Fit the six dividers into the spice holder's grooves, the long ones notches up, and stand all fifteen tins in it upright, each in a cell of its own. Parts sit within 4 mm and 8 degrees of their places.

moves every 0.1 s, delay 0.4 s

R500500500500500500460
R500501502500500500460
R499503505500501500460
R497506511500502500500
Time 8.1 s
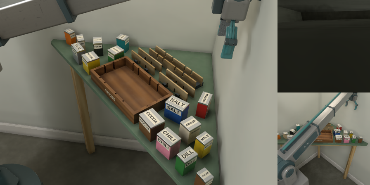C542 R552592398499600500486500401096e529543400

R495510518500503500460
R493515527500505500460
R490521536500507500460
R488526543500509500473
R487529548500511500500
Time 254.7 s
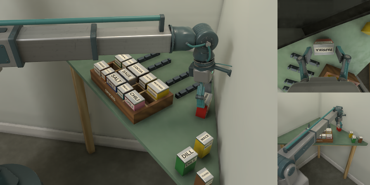C542 R556660424515599492455500411072e522604426

R500500500500499500460
R500500500500500500460
R500500500500500500460
R500500500500500500490
R500500500500500500490
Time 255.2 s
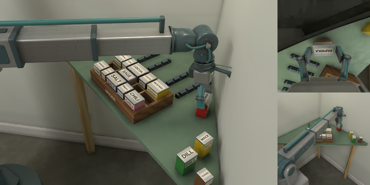C542 R556661424515599492455500410070e522605426

R500500500500500500490
hold
hold
hold
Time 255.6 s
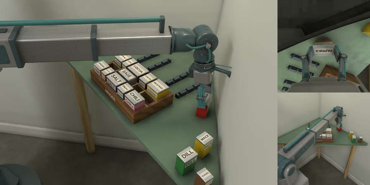C542 R556661424515599492456500410059e522605426

hold
R500497500
R499493500
R497486501
R494479501
R489471502
R484464503
R480459503
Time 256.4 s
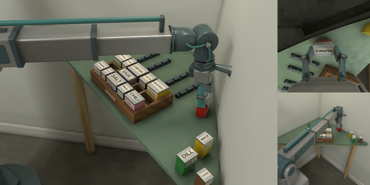C542 R556660424515599492456500410059e522604426

R477458504
R473463504500496500500
R468471504500491500500
R466482503500485500500
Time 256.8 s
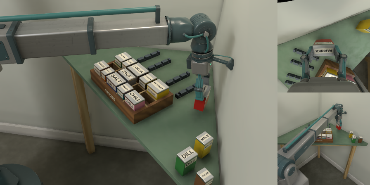C542 R551649425515599492456500410059e518594427

R466491503500480500500
R469497503500478500500
R471499503500476500500
R472500503500476500500
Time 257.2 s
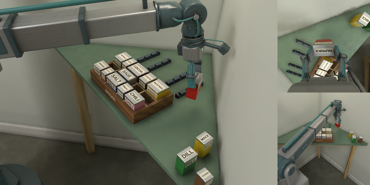C542 R543639426515599493460500408059e511586427

R473500502500476500500
R473499502500476500500
R474499502500476500500
R474499502500476501500
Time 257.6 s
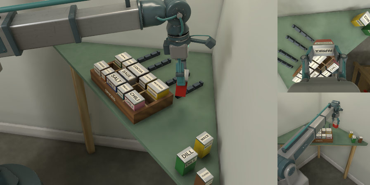C542 R533638427517599497484500401059e500585426

R474500502500476501500
R473500502500476501500
R472500501500477500500
R470500501500477500500
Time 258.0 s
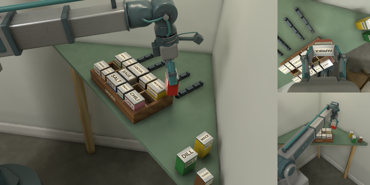C542 R523637427517599502515500401059e489585424

R470501501500478500500
R472502501500480500500
R476504501500484500500
R483509500500490500500
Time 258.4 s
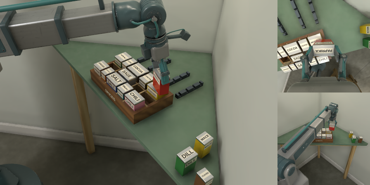C542 R515637428516599506537500407059e483585422

R489514501
R495519501500498500500
R498520502
R499518501
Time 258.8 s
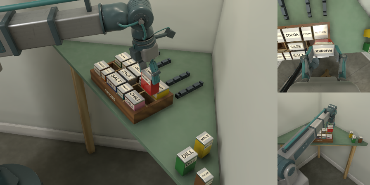C542 R506638428514599509556500417059e475585421

R499514500
hold
hold
hold
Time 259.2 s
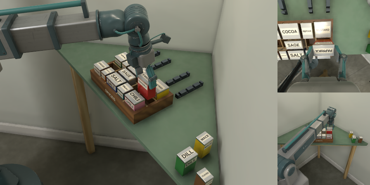C542 R505645428514599509559500419059e472591421

R500500500
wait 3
R500501500
R500503501
R500504501
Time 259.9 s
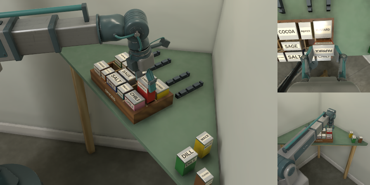C542 R504647428514599509559500419059e472593421

R500505501
R499505500
R499505500
R499505500
R499504500
hold
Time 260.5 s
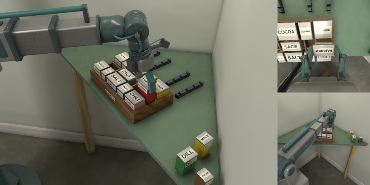C542 R504648428514599509559500419059e472594421

hold
hold
hold
hold
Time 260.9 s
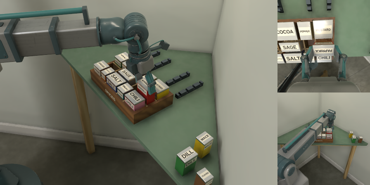C542 R504650428514599509559500419059e471595421

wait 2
R500503499
R500507499
R501513499
R501517500
R500518500
R500517500
R500513500
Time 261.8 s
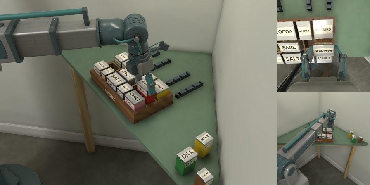C542 R504651428514599510559500419059e471596421

R500509500
R500505500
R500503500
hold
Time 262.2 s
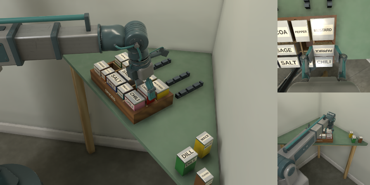C542 R504657428514599510559500419059e471601421

hold
hold
hold
hold
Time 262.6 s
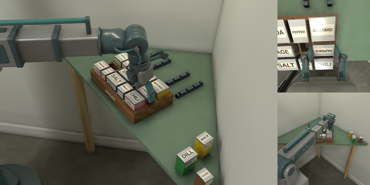C542 R504659428514599510559500419059e471603420

R500501500500500500515
R500501500500500500511
hold
hold
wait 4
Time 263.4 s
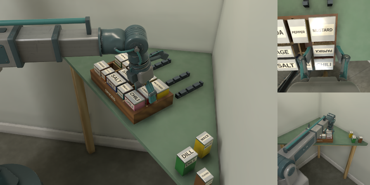C542 R504659428514599510559500419072e471603420

R501496500
R501491500
R501481499
R501474498
R503472494500504501500
R506476489500509501500
R509486480500515502500
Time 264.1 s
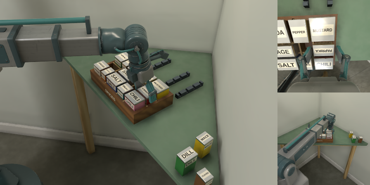C542 R504658428514599510559500419070e472602420

R512494473501520502500
R514499467501523503500
R515501465501524503500
R515501465500524503500
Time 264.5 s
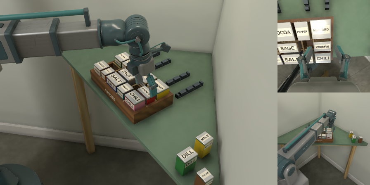C542 R505650427514599509556500417070e473595419

R514501465500524503500
R514500466500525503500
R514500466500525503500
R515500467500525503500
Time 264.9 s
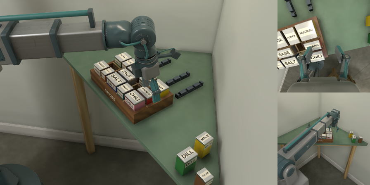C542 R510648416512599507532502405070e479594410

R516500466500524503500
R516500466501524503500
R515499466501524503500
R515499466500524503500
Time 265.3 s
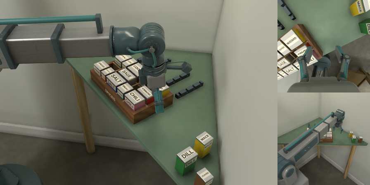C542 R514648406511599504508503400070e483594405

R516499466500524503500
R516501466500524503500
R516502465500525503500
R515501466500525503500
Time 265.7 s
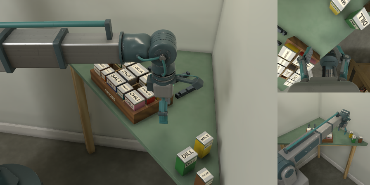C542 R519648395508600502480504402070e490593396

R515499466500525503500
R515499466500524503500
R515500466500523503500
R514500469500522502500
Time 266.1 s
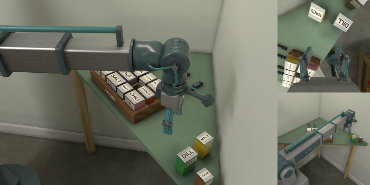C542 R525649383505600501451503413070e498593385

R512501473500519502500
R509506480500514501500
R506512487500509501500
R503515494
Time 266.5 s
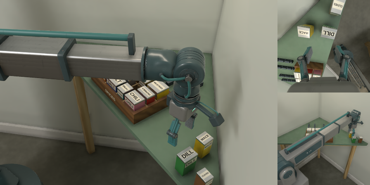C542 R529648373502600500432501427070e504593378

R501513498
R500509500
hold
R500502500
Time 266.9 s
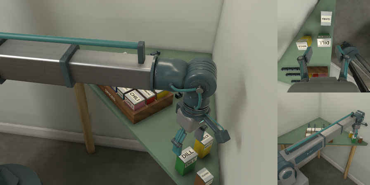C542 R533650366500600500420500440070e508594371

hold
hold
hold
hold
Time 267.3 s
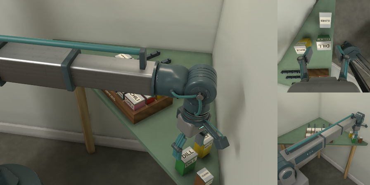C542 R533653365500600500419500442070e509597371

R500503499501500500500
R501507498
R501514497
R501518498
R500518499
R500515500
hold
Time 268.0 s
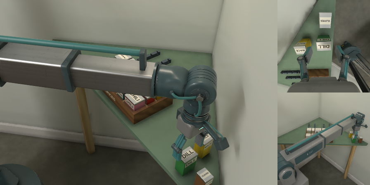C542 R533654365500600501419500442070e509598370

hold
hold
hold
R500500500500501500460
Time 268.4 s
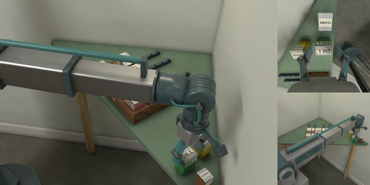C542 R533660365500600501419500442070e509604370

R500500500500501500460
R500500500500500500460
R500500500500500500460
R500500500500500500460
R500500500500500500490
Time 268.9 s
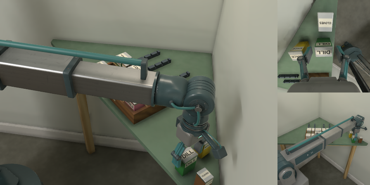C542 R533661365500600501419500442070e509604370

R500500500500500500490
R500500500500500500490
hold
hold
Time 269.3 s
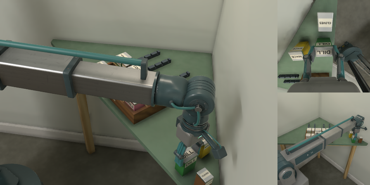C542 R533661365500600501418500442049e509604370

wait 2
R500497500
R500492500
R500482500
R500473500
R500462499
R500454499
R498450501500499500500
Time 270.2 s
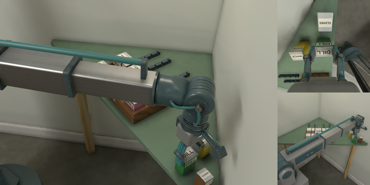C542 R533660365500600501418500442049e509603370

R496453507500497500500
R489467522500491500500
R481482537500485500500
R474495548500481500500
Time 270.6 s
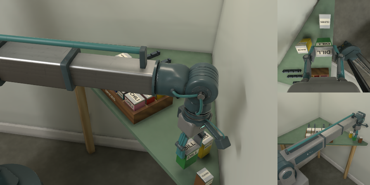C542 R533650364500600501418500442049e509594370

R470501552500479500500
R469502552500478500500
R470500552500478500500
R471499553500478501500
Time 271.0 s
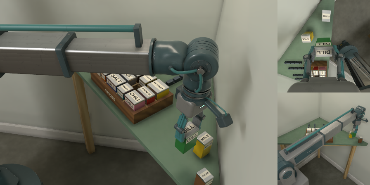C542 R530637372500600501425500434049e504583378

R472500553500478501500
R472500553500478501500
R471499552501478500500
R470499553501478500500
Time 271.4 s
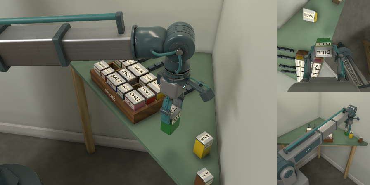C542 R521638386500600500441500419049e496584389

R469500554501478500500
R470501556500478500500
R471502556500478500500
R471501556500478500500
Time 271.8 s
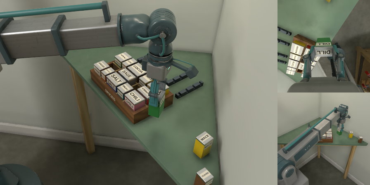C542 R512637404499600500462500407049e487584404

R470500555500478500500
R470499553501478500500
R471499552501478500500
R471499552501478500500
